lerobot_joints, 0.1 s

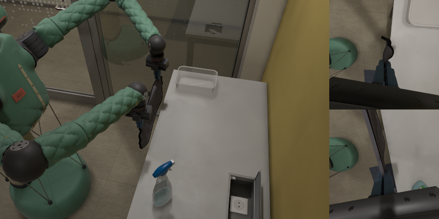R joints 112 29 -111 107 106 -75 -18, 722 -22 204, 0 0 -100, 100 0 0, 3. L joints 116 57 -116 111 101 -81 131, 721 325 203, 0 0 -100, 99 -17 0, 4. Torso joints 560. Camera 1015 -820 1220, -15 66 -73, 98 22 0
{"right_j1.pos": 112.3, "right_j2.pos": 29.2, "right_j3.pos": -111.0, "right_j4.pos": 106.7, "right_j5.pos": 106.0, "right_j6.pos": -75.4, "right_j7.pos": -18.0, "right_grip.pos": 2, "left_j1.pos": 116.1, "left_j2.pos": 57.1, "left_j3.pos": -116.4, "left_j4.pos": 111.3, "left_j5.pos": 101.2, "left_j6.pos": -81.3, "left_j7.pos": 130.5, "left_grip.pos": 4, "t1.pos": 559.6}

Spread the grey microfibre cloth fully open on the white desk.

{"right_j1.pos": 109.3, "right_j2.pos": 28.5, "right_j3.pos": -112.8, "right_j4.pos": 106.0, "right_j5.pos": 102.3, "right_j6.pos": -72.7, "right_j7.pos": -17.6, "right_grip.pos": 0, "left_j1.pos": 113.4, "left_j2.pos": 56.2, "left_j3.pos": -118.2, "left_j4.pos": 110.5, "left_j5.pos": 98.4, "left_j6.pos": -77.7, "left_j7.pos": 138.6, "left_grip.pos": 5, "t1.pos": 560.5}
